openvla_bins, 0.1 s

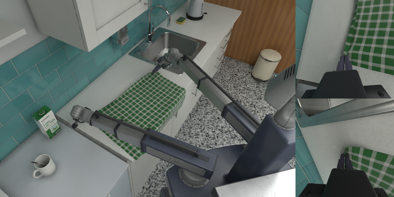R 50 -209 1657, -52 43 73, 60 80 -4, 2. L -359 113 1369, 3 18 98, 89 45 -11, 2. Camera 1123, 0 -67 -74

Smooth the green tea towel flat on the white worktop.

116 120 130 140 130 131 0 117 122 133 127 119 138 0
